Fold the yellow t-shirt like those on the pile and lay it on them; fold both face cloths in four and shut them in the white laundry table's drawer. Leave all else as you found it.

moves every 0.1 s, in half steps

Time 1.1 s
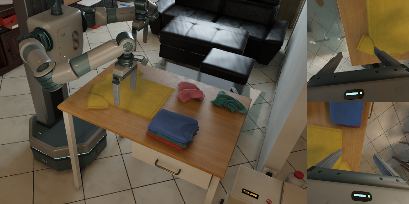C538 R478693502500600500455500411128e402661489 L490702645500600500455500411128e504672719

R498498501 L498498501
R499498503 L495498496
R502500503500500500492e505494504 L491498487500498500492e502490489
R508502509e507488507 L481498469500496500500e505470479
R516504513500500500488e512484511 L471498452500494500491e505448465
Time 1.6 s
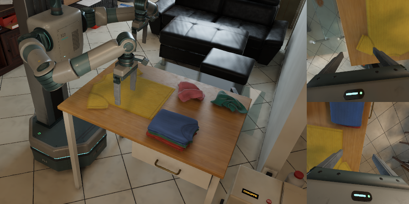C538 R478693503499600500455500411120e402661489 L489702643500600500456500410120e504670718

R525508519e520482515 L460500428500490500500e505428448
R533512523500500500489e524478520 L450502410500488500489e504410432
R538516527e528474522 L443506393500484500500e504414407
R543520531499500498489e530474526 L439506380497484499489e505432385
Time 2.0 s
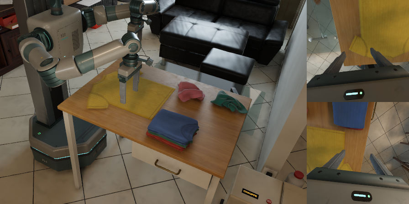C538 R483695506499600500455500411100e405657492 L482702630500600501461501408100e505658708

R545528534e531478527 L436506372497482499500
R546534531499500498488e535478529 L435506370497482499488
R544538533e534492528 L433512371497480499500
R543540531502500499489e538504527 L431522372498480501489
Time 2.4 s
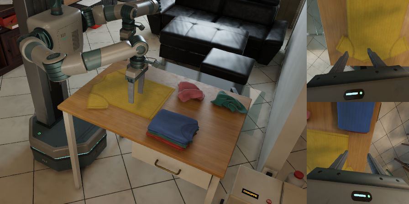C538 R491700511499600500455500411077e410653496 L472704610501600501471501404077e506650686

R542542532 L432528377498480501500
R540544530502500499489 L431530380498482501489
R538544527 L435532382497482499500
R534546525499500498488 L434534380497480499488
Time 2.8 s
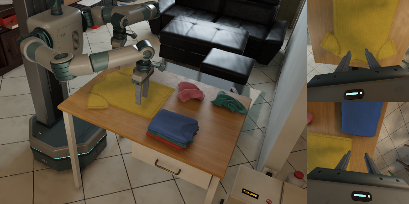C538 R498707516499600501455501411055e415656500 L462708590500600501481501402055e503650663

R530546526 L435536382497480499500
R527548528499500498493 L437536383497480499493
R525550529 L437538388497482499500
R522552528 L438540392497482499500e448514390
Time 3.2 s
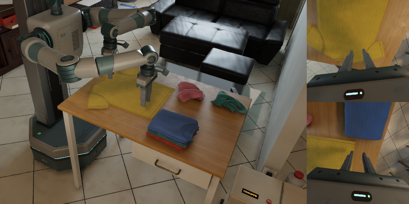C538 R502715519500600500455500411036e420660502 L452714571501600501492501400036e496652643

R523556526 L436548396497482499500
R521564520 L436558401497482499500
R520568518 L440570406497482499500
R520570518 L444576415498484501500
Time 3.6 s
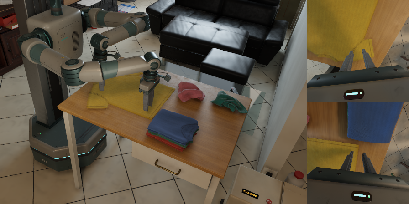C538 R506725523500600500455500411036e423665504 L442723555501600501502501400036e487655626

R514564517 L453576428498486501500
R512556514 L461568440498488501500
R507542510 L472556456497492499500
R506530508 L478538469497494499500
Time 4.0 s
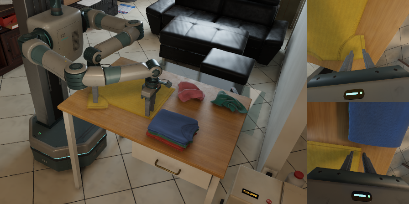C538 R508735524500600500455500411036e425671506 L435735544500600501509501400036e480662616

R505516507 L486522483
R502508506 L493510493
hold
hold
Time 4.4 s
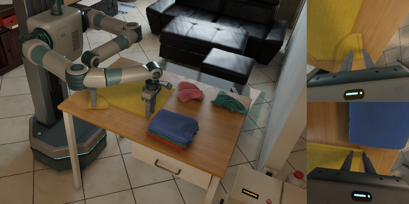C538 R509738525500600500455500411036e426672506 L434738542500600501511501401036e479664613

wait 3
R498496504 L499496503
R498494504 L499496506
hold
hold
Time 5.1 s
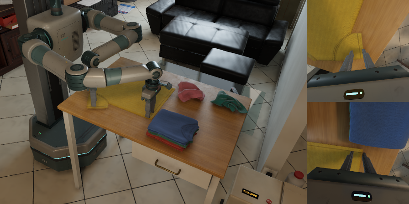C538 R509737525500600500455500411036e425672506 L434738542500600500510500401036e479664614

hold
hold
R499502503 L499502503
R501508504 L498508504
R503516508 L497514507
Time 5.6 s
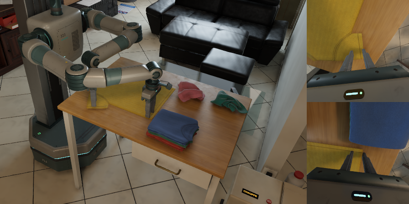C538 R509738525500600500455500411036e426672506 L434738542500600500511500401036e479665614

R504520509 L497518507
R504518509 L497518507
R502514511 L499514506
R501510509 L499510506
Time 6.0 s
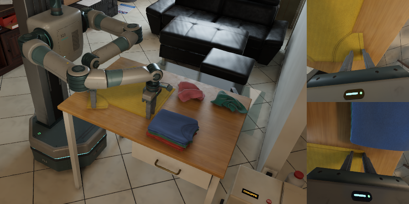C538 R510741527500600500455500411036e426674507 L433741543500600500510500401036e479666614

hold
hold
hold
hold
R499500503500500500495 L501500504500500500494
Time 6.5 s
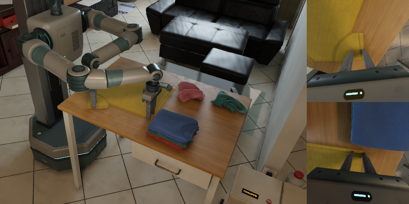C538 R510741527500600500455500411036e427674507 L433742543500600500510500401036e480667614

R501500504500500500490 L500500507500500500490
R501500504
R500500507500500500496 L498500508500500500496
R500500507 L498500508
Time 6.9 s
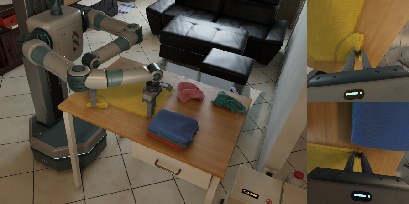C538 R510741527500600501455501411022e427674507 L433741544500600500510500401022e480667614

R500502507500500500495 L498500508500500500495
R501502509 L500500510
R501502509498500501496 L500500510500498500496
L500500510
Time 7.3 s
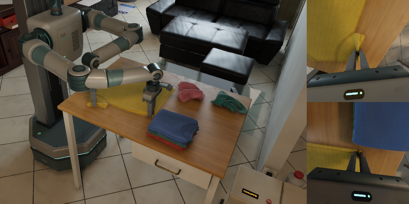C538 R510741528501600500455501411013e427674508 L433741545500600500510500401013e481666615

R500500507498500501496 L501500509500500500496
R502500506 L501500509
R502502506500500500497 L500500507502500499497
R503502508 L498500508
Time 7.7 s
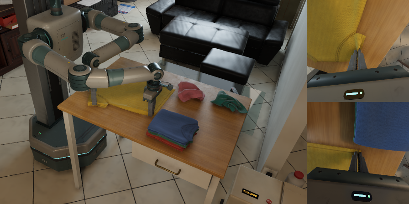C538 R511741529500600500455500411005e428674509 L433741545500600500511500401004e481666616

R503500508
R503500508 L498500508
R503502508 L498500508
R502502506500500500490
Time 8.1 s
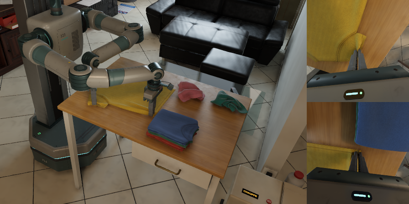C538 R511741529500600500455500411005e428674509 L433741546501600500511500401004e481666616

hold
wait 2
R498500504 L499498506498502501500
R498498504498500501500 L499494506498504501500
R499496503 L500486507497506502500
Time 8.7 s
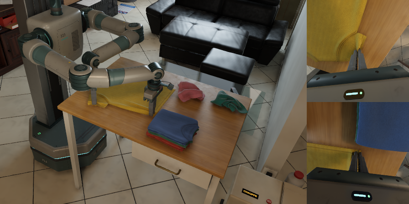C538 R512741530500600500455500411004e429674509 L433741547501600500510500401004e482666616

R501494504497500502500 L503478508497510502500
R501490504494500502500 L504468509495512503500
R500488507491500501500 L505462514493516505500
R500484507488500501500 L506458520491520504500
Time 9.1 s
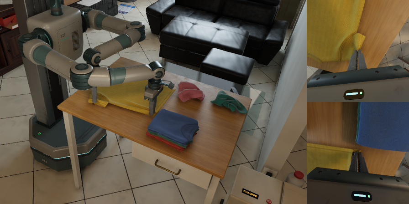C538 R512741530499600498455498411004e430673511 L434737548499600497504498400004e484664619

R500482507487500502500 L509454523489522505500
R501480509487500502500 L514452531487524506500
R501478512486500505500 L518452536487526506500
R505480514486500505500 L521452544487528506500
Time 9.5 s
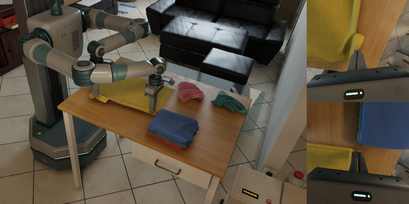C538 R512738531498600491455491411004e431670513 L436730552495600491492491401004e489662626

R507480517485500503500 L523454547487528506500
R507482517485500503500 L524454552487528506500
R505482518485500503500 L526458555488528508500
R506484520485500503500 L525462561488530508500
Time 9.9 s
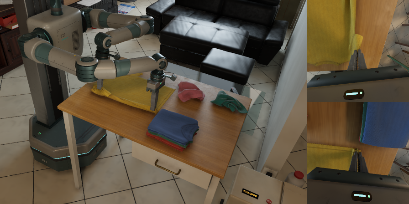C538 R513735534496599483455483412004e435668518 L440723559490598485477483404004e496662638

R506486523485500503500 L527468564487530509500
R509488523485500503500 L529474567486530507500
R509488523485500503500 L531478566487528506500
R509490523485500503500 L533484565487528506500
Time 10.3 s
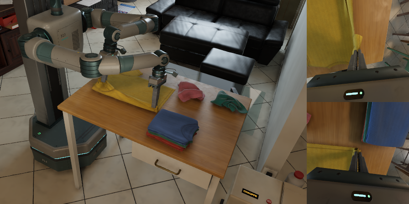C538 R515734537495597476455476414004e438666524 L444719570483596480463475411004e503665653

R509492523487500502500 L534492564487528506500e530530596
R509496523487500502500 L533500565487530506500
R509496520485500503500 L531508566487530506500
R509498520485500503500 L528514566487530506500
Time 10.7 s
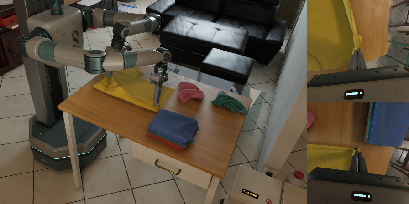C538 R516733541493595469456469416004e442665530 L450718580476594476450467420004e507670668

R509498516485500503500 L528520561487528506500
R506500515485500503500 L525524558487528506500
R505502514485500503500 L525528553487528506500
R505506514487500502500 L523534547488528508500
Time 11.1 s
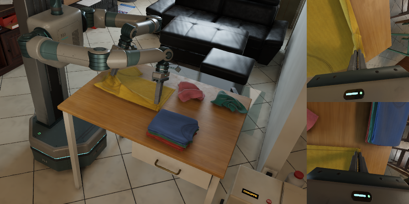C538 R518733543491592461456461419004e445665536 L454722589469591474440459431004e509678682

R504508512487500502500 L521538541488528508500
R502510511487500502500 L518542536487526506500
R501510509487500502500 L514544531489526505500
R500508507487500502500 L511542524491524504500
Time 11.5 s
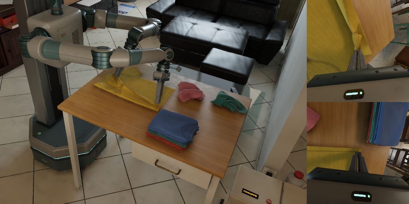C538 R519735545490589455457455422004e447666541 L458728596461588473432453444004e509688693

R501508504489500502500 L509540516491522504500
R499508503491500501500 L505534511492518503500
R498506501494500502500 L503528508492514503500
R497504499494500502500 L501520504
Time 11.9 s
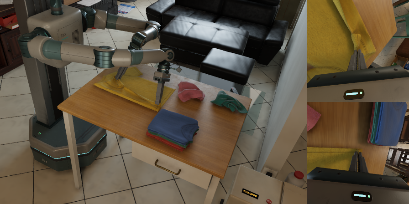C538 R519736546489586450457451424004e449668545 L459734598456586473428449454004e507694697

R497502499496500501500 L497512502497506502500
hold
hold
hold
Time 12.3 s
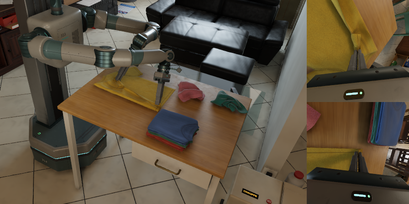C538 R519737546489585448457449425004e449668546 L459736598454585473427447457004e507696698

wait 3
R495500496 L498498497
hold
hold
R496498498 L496500498
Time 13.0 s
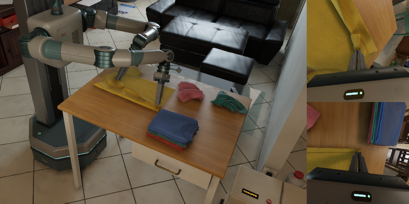C538 R519737546489585448458449425004e449668546 L459736598455585473427447457004e507696697

hold
hold
R495498496 L491500494
R494498495500500500515 L488500489500502500508
R494498492500500500508 L488500489e503496486
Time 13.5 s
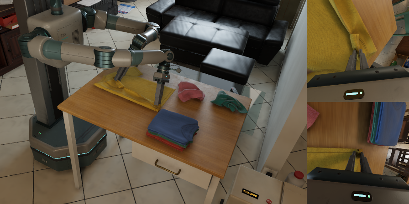C538 R519737545489585448458449425016e449668545 L458736597454585473427447457012e507696696

hold
hold
R497498499500500500512 L497498499499500498512
R496496501
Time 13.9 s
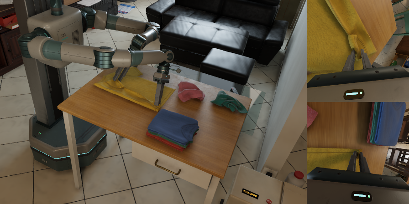C538 R519737545489585448458449425023e449668545 L458736597454585473426447458024e507695695

L497498499
hold
R497496499500500500504 L497496499500500500504
hold
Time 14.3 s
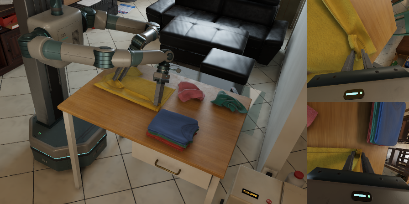C538 R519737545489585448458449425028e449668545 L458736597455585473426447458028e507695695

R498496501 L498496501
R502496506 L503498505
R505496514 L510498508
R510496525 L522498514
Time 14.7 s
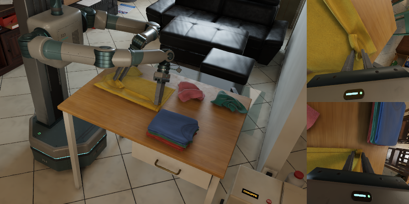C538 R519737546489585448458449425028e449668546 L459736597455585473426447458028e507695696

R515496536 L532496519
R518494544503500498500 L541494525
R520490547507500495500 L547490529
R516484545512498492500 L548484528
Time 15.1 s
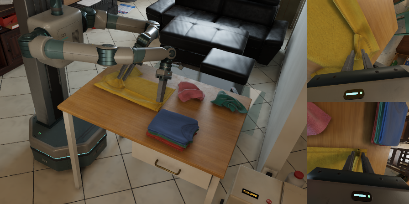C538 R523736553489586450457451424028e451668552 L466735601454585473427447458028e507695701

R511476541516498489500 L543478524
R502468535521498485500 L542472522
R496462529523498484500 L539468522502498499500
R487460524523500487500 L537466528505494497500
